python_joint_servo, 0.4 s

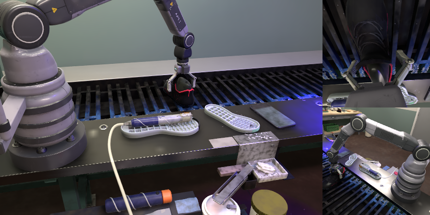R joints -30 70 76 0 34 -70, 462 262 47, 0 0 -100, 99 17 0, 92. Camera 176 -671 495, 19 86 -48, 98 -21 1
arm.servo_j([-0.516, 1.219, 1.327, 0.004, 0.591, -1.225])
arm.gripper.move(0.092)

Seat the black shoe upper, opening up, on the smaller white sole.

arm.servo_j([-0.517, 1.222, 1.327, 0.004, 0.588, -1.223])
arm.gripper.move(0.052)
